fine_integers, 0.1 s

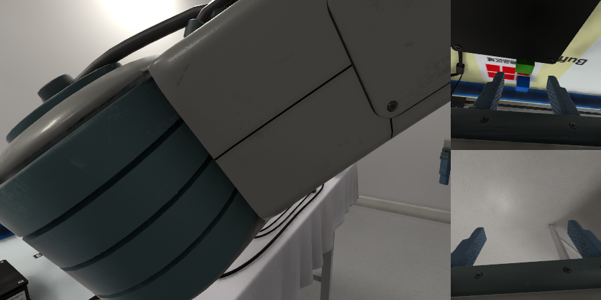R 600 -239 30, 0 0 -100, 0 100 0, 110. L 543 788 50, 39 46 -80, -77 64 0, 56. Camera -12 560 289, 97 -15 -20, -16 -99 -3
59986,-23888,2995,0,-31393,43,11000,54349,78849,4967,-10754,22893,3605,5644

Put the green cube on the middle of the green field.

59936,-23920,2986,-5,-31405,18,11000,55430,79589,2220,-10778,22786,3729,5644
